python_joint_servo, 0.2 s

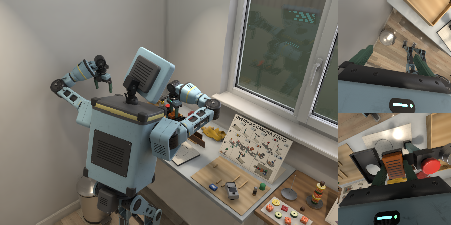R joints 118 26 -85 105 97 -96 -73, 442 -74 292, 0 0 -100, 45 89 0, 45. L joints 160 82 -106 119 -68 114 -139, 333 420 405, 0 1 -100, 1 -100 -1, 110. Torso joints 450. Base. Camera -996 -820 1370, 73 40 -55, 48 -88 0
right.servo_j([2.052, 0.447, -1.479, 1.834, 1.699, -1.682, -1.281])
right.gripper.move(0.045)
left.servo_j([2.790, 1.430, -1.856, 2.076, -1.192, 1.996, -2.427])
left.gripper.move(0.110)
torso.move(0.450)
base.move(0.000, 0.000, 0.000)

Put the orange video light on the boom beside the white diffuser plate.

right.servo_j([2.048, 0.447, -1.481, 1.833, 1.695, -1.679, -1.282])
right.gripper.move(0.035)
left.servo_j([2.789, 1.430, -1.856, 2.075, -1.193, 1.996, -2.428])
